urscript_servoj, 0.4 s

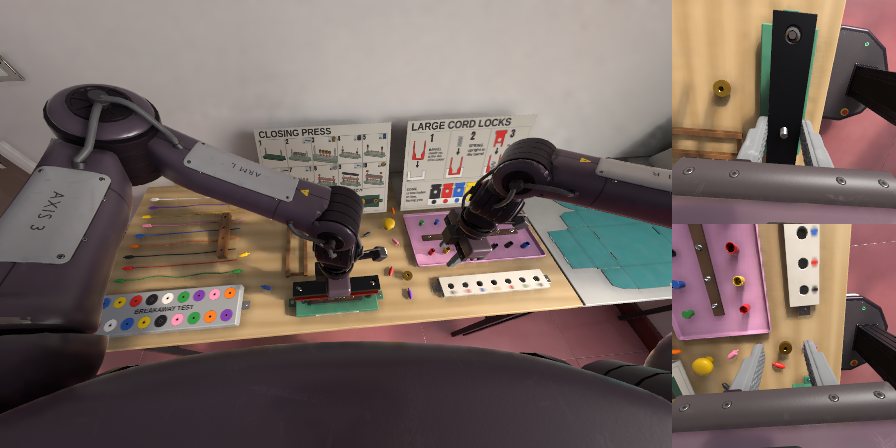R joints 106 69 -118 121 -75 -3 47, 383 -297 156, 0 0 -100, -100 -5 0, 44. L joints 96 9 -112 115 -68 -3 107, 319 -11 126, 0 0 -100, -100 -6 0, 35. Torso joints 791. Base. Head -2 56. Camera 126 -4 689, 55 -1 -83, -3 -100 0
servoj([1.8423, 1.2031, -2.0681, 2.1131, -1.3107, -0.0451, 0.8267]) # right
rq_move(154) # right
servoj([1.6785, 0.1511, -1.9509, 1.9989, -1.1932, -0.0577, 1.8747]) # left
rq_move(173) # left
set_torso([0.791])
set_base([0.000, 0.000, 0.0000])
set_head([-0.0283, 0.9809])

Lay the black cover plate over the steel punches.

servoj([1.8433, 1.2034, -2.0676, 2.1138, -1.3119, -0.0443, 0.8272]) # right
servoj([1.6756, 0.1395, -1.9812, 1.9853, -1.1636, -0.0671, 1.8692]) # left
rq_move(255) # left
set_base([0.000, 0.000, -0.0004])
set_head([-0.0304, 0.9806])
